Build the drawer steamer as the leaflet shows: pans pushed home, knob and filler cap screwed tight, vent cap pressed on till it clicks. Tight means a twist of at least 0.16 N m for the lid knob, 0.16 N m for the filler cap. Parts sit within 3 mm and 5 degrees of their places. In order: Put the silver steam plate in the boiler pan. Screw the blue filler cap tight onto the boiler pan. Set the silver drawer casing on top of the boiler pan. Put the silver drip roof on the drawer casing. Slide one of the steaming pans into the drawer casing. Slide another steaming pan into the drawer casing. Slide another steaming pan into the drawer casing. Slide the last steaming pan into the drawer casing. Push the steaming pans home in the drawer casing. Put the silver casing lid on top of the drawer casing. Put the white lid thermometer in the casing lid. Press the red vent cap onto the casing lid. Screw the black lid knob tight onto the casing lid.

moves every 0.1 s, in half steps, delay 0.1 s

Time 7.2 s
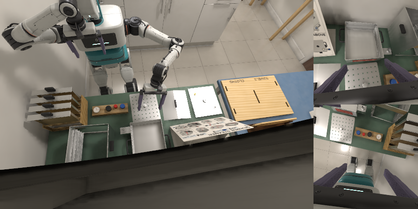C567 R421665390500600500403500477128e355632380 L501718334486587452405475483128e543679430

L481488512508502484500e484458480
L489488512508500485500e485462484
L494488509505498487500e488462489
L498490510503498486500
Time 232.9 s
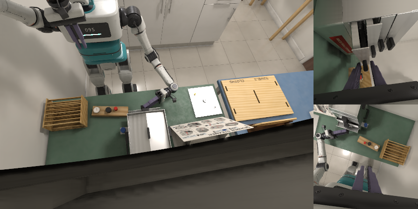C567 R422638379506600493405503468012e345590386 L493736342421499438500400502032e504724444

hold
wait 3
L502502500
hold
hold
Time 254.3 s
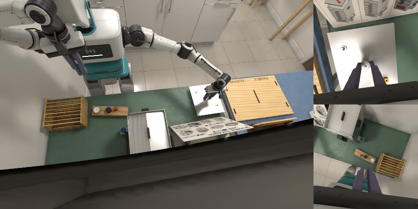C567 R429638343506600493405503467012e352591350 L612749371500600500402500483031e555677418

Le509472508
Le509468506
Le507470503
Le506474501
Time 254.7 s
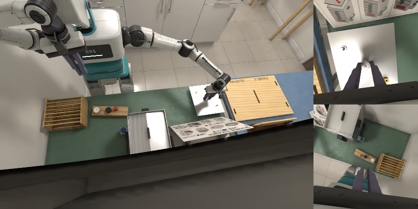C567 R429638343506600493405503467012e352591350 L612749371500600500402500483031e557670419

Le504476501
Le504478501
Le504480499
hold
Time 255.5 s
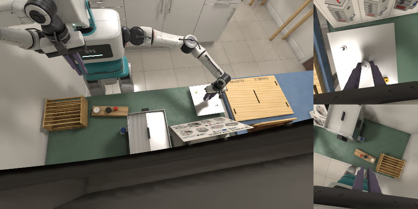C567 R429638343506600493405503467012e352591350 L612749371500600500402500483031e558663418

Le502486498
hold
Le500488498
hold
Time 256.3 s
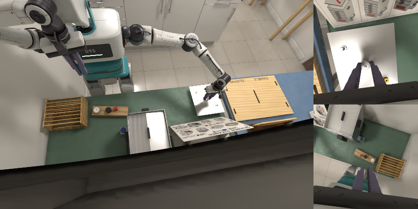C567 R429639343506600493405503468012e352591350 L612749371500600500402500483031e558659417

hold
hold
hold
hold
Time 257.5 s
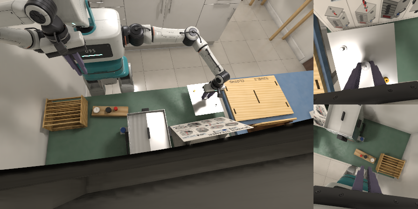C567 R429638343506600493405503467012e352590349 L602735367500600500402500482031e558653425

L455442481
L455442481
L454442483e498504512
L456440486
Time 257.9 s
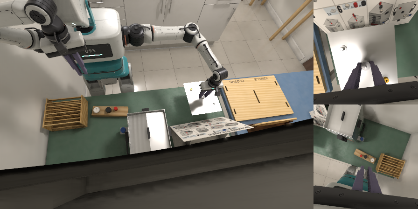C567 R429639343506600493405503468012e352591350 L592723363500600500402500482031e558652429

L454440485
L453438479
L453438477
L453442479
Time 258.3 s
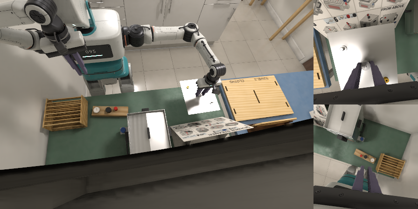C567 R429638343506600493405503467012e352591350 L582709359500600500402500482031e558652429

L453446479
L450452476
L444460471
L439472466e503492472
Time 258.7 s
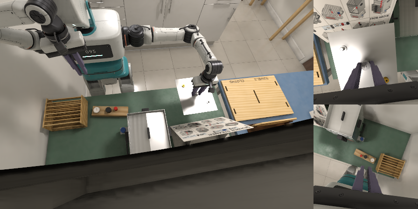C567 R429638343506600493405503467012e352591350 L571699353500600500402500482031e558652425

L436478463
L434480463500502500500
Re500504500 L433478465e501492464
L435478465500502502500
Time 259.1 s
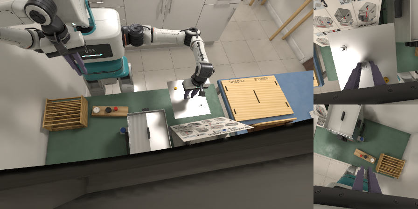C567 R428639343506600493405503468012e352591349 L556695346500600500401500483031e559650417

L438478464
L438480464
L440480462500502500500
L440482460
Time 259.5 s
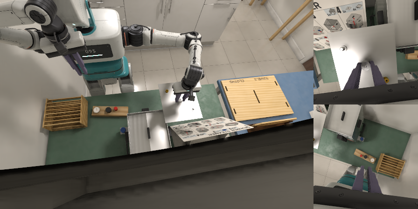C567 R429638343506600493405503467012e352591350 L541690336500600500401500484031e558648406

L439484458e489486449
L439486456
L444488451
L451494446
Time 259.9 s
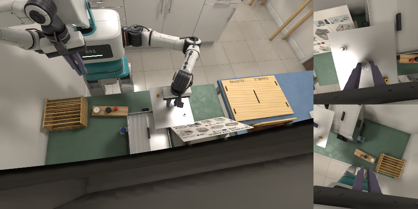C567 R428638343506600493405503467012e352591350 L529688327500600500401500484031e554646393

L458498441
L458502441
L454502440
L450502440
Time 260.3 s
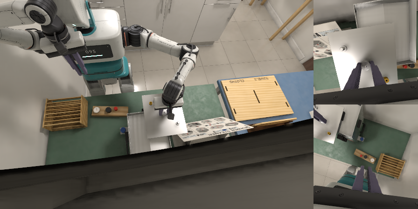C567 R429638343506600493405503467012e352591350 L519689314500600500401500484031e548644379

L450502442
L450504440e459490446
L453504438
L458502443
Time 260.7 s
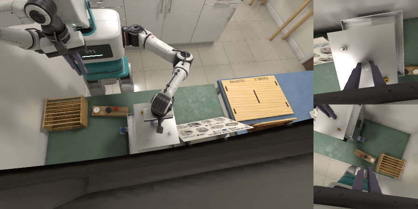C567 R428638343506600493405503467012e352591350 L507690299500600501401500484031e538643366

L466502453
L476500465
L484498479
L492498490
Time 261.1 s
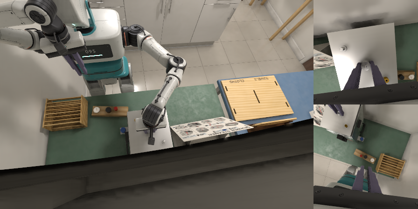C567 R428639343506600493405503467012e352591350 L502691292500600500401500484031e531642359

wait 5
L500496502
hold
hold
hold
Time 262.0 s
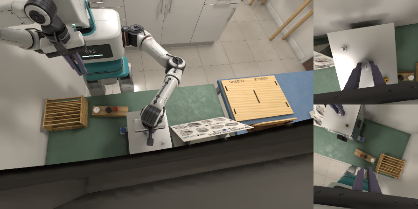C567 R428638343506600493405503467012e352591350 L502691292500600500401500484031e531642359

L500500502
L500502502
L500506502500502500500
L502506502
L500504502
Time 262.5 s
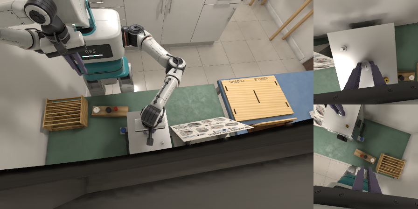C567 R428638343506600493405503467012e352591350 L502692293500600500401500485031e531643359

L500502500
hold
hold
L498496502
hold
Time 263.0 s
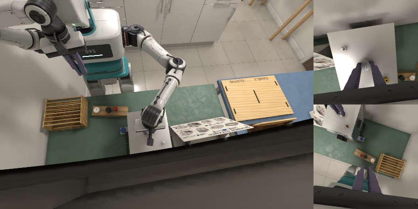C567 R428638343506600493405503467012e352591350 L502693292500600500401500485031e531644359

hold
L500500500
L500502502
L500502502
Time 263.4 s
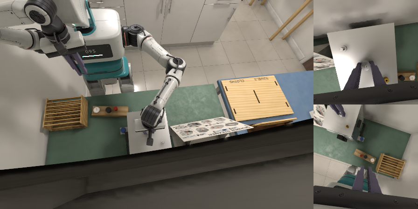C567 R428638343506600493405503467012e352591350 L502694293500600500401500485031e532644359

hold
L500500500
hold
L500502502
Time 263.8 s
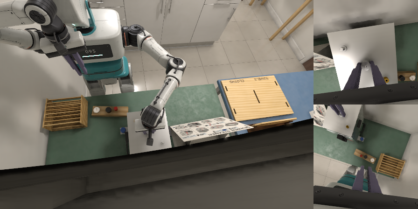C567 R428638343506600493405503467012e352591350 L502694293500600500401500485031e532644359

hold
L500502502
hold
L500502500
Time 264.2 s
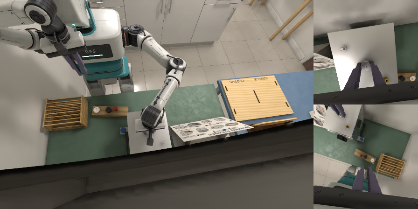C567 R428638343506600493405503467012e352591350 L502695293500600500401500485031e532645359

L498504502
L498504502
L500498500500500500500
L500498502
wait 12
L497500504
hold
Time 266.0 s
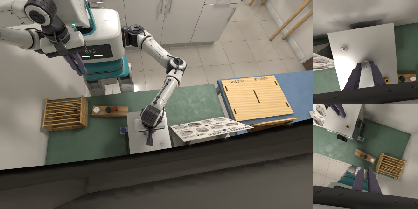C567 R429638343506600493405503467012e352591350 L502695293500600499401500485031e532645360

L498504502
hold
L498506502
hold
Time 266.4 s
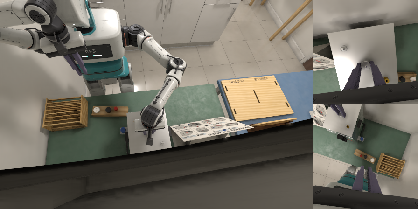C567 R428638343506600493405503467012e352591350 L502696293500600499401500485031e532645360

L499506504
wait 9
L500504502502500500523
hold
L498502502
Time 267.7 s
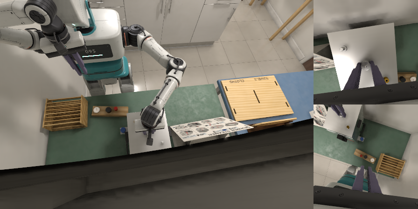C567 R428638343506600493405503467012e352591350 L502696293500600499401500485032e532645360

hold
hold
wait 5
L500502498
hold
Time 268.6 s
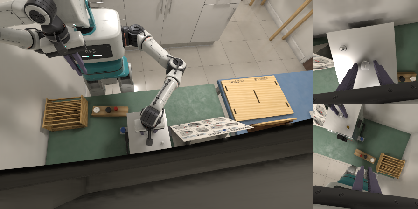C567 R428638343506600493405503467012e352591350 L502696293500600500401500485054e532645359

hold
hold
L500490500
L500478500
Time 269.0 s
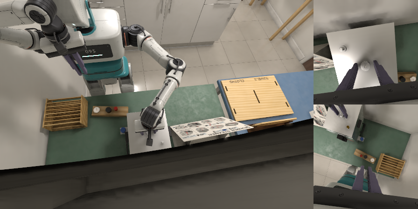C567 R428638343506600493405503467012e352591350 L502695293500600500401500485054e532645359

L500458500
L501446504
L493456527e511466516
L483476556500500500504
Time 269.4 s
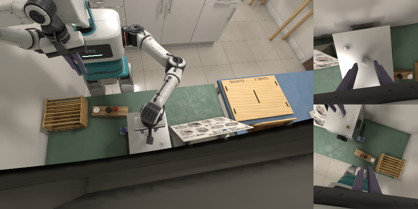C567 R428638343506600493405503467012e352591349 L500685297500600499401500485054e532639360

L477494577e541482544
L473504589e541484551
L474508593
L476508593
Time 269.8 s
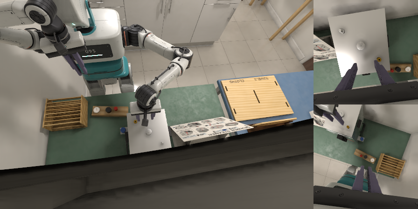C567 R428638343506600493405503468012e352591349 L495686316500600498401500485058e541637371

L477506591
L475506589e524498537
L473508587
L471514580
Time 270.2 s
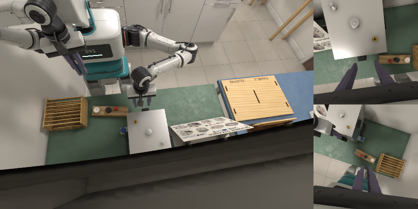C567 R428638343506600493406503467012e352591349 L490687333500600498401500485058e547638380

L463540554502504500500
L456566528502506500500
L452580515504506501500
L453582513502506502500e485524471
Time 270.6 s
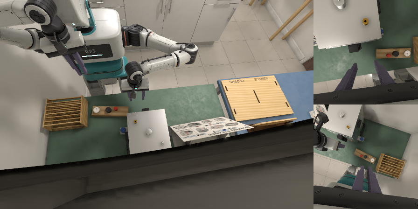C567 R428638343506600493405503468012e352591349 L481700342501600500401501488058e546642377

L453580512500508502500
L455578510500508500500
L455578510500508500500
L455576512500506502500
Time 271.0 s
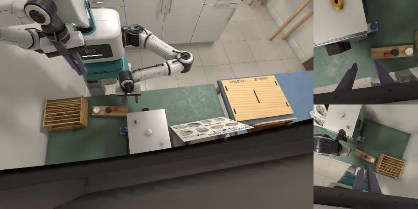C567 R428638343506600493405503467012e352591350 L471718344501600500400501494058e541649369

L449570513500506502500
L441560509500506502500
L429540501e441520446
L415524496
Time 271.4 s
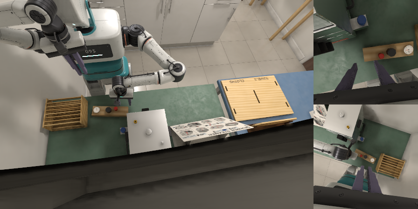C567 R429638343506600493405503467012e352590349 L458731346500600500400500498058e531656358

L408518493
L408518493500500500504
L408514489
L408512489e413510463
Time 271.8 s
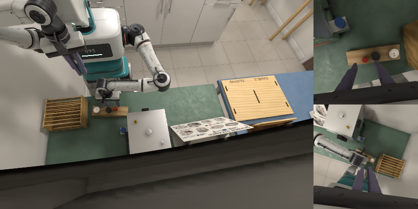C567 R428638343506600493405503468012e352590349 L437735344501600500400501498058e511660346

L410512491
L412512494
L420512495
L432512495
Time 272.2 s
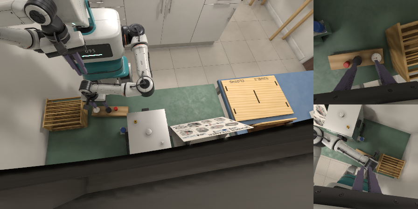C567 R428638343506600493405503467012e352590349 L418738343501600500400501497062e492662341

L452510495
L472508497498500502503
L488506498
L496502499
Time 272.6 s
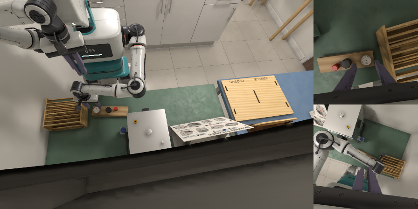C567 R428638343506600493405503467012e352590349 L410740342500600500400500497062e485664341

hold
L500500500500502502496
hold
L500500500500500500500
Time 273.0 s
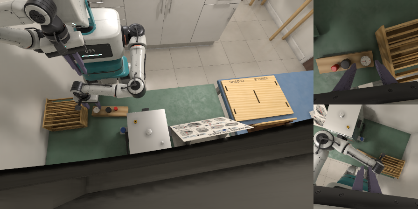C567 R428638343506600493405503467012e352590349 L410740342500600499400499498060e485664341

hold
hold
L500504500
L502508502
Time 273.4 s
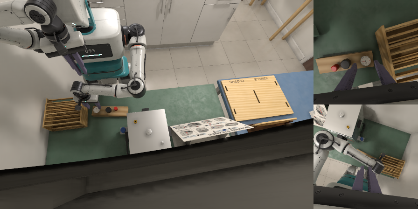C567 R428638343506600493405503467012e352590349 L410740342500600499400500498060e485664341

L502516502500500500503
L502524502500502500496
L502532500e498510502
L502536500500500500495
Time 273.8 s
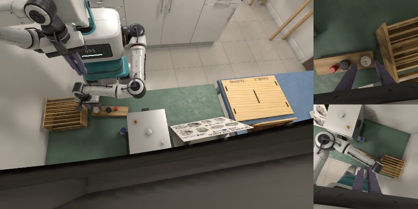C567 R428638343506600493405503468012e352590349 L411745343500600499400500499063e485666341

L500534500
L500530502
L500520500
L502512500
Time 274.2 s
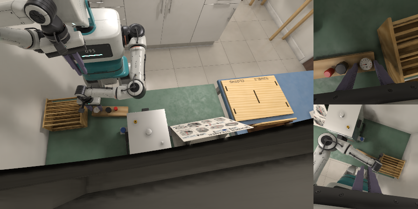C567 R428638343506600493405503467012e352590349 L411752343500600500400500499055e485670342

hold
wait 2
L498500500500500500495
L496500499500500500460
L496500499500500500460
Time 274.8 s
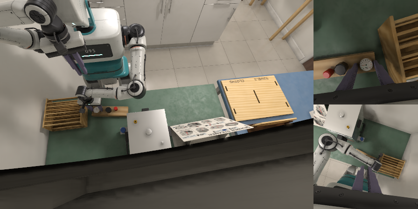C567 R428638343506600493405503467012e352590349 L411752343500600500400500499055e484670342

L498498500500500500460
hold
L502500500500500500490
L502500500500500500490
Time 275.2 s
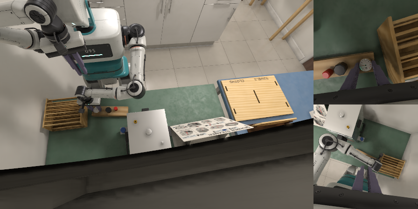C567 R428638343506600493405503467012e352590349 L410752343500600499400500499042e484670342

L500500500500500500490
hold
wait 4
L500496500
L500490500
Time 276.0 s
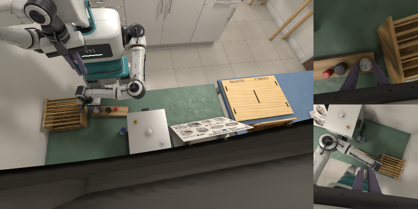C567 R428638343506600493405503467012e352590349 L410752343500600499400500499042e484670342

L500482500
L500476500
L500472498
L500470498
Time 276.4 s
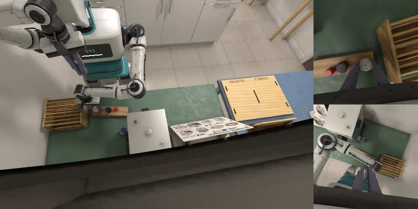C567 R428638343506600493405503467012e352590349 L410746342500600499400500499042e485668341

L500470500
L500472500
L498476500
L498480500
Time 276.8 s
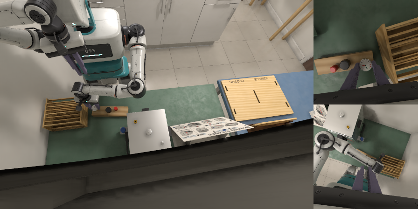C567 R428638343506600493405503467012e352590349 L410741342500600499400500499042e485665341

L498488502
Le498492498
L500500500
hold
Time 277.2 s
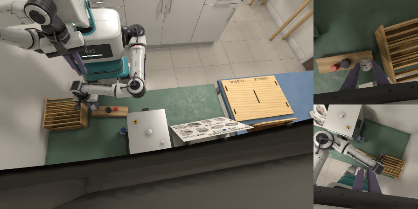C567 R428638343506600493405503467012e352591350 L410739342500600499400500499042e485663340

hold
hold
L508496500
L516488501
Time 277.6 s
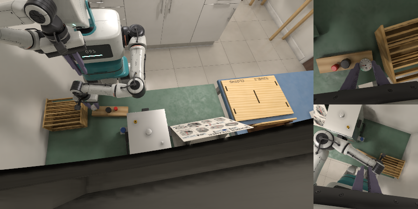C567 R428638343506600493405503467012e352591350 L411739342500600499400500499042e486663340

L528478503
L542472504502500500500
L560470505502498500500
L576472506500496498500
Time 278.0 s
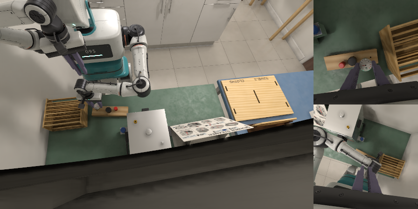C567 R428638343506600493405503467012e352591350 L420733343499600500400499498042e496660341

L588482508500494498500
L592490509502492498500e590486529
L594492510502492498500
L592490509500492498500
